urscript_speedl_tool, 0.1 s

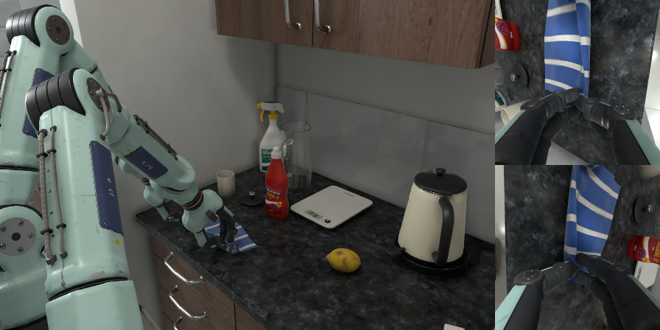R -89 663 979, 35 86 38, 62 -51 59, 0, tips 0 -11 176, 15 5 179, -15 5 178. L -208 664 1110, 40 86 33, -62 52 -59, 0, tips 0 7 176, 15 -6 178, -15 -6 178. Camera 1545, -2 42 91, 100 4 0

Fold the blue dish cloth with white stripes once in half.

speedl(in_tool([-0.002, -0.026, -0.014, 0.00, 0.00, 0.00]), a=5) # right
rq_move(255) # right
set_thumb([0.000, 0.000, 0.000]) # right
set_index([0.000, 0.000, 0.000]) # right
set_middle([0.000, 0.000, 0.000]) # right
speedl(in_tool([0.001, -0.067, -0.041, 0.00, 0.00, 0.00]), a=5) # left
rq_move(255) # left
set_thumb([0.000, 0.017, 0.000]) # left
set_index([0.000, 0.000, 0.000]) # left
set_middle([0.000, 0.000, 0.000]) # left
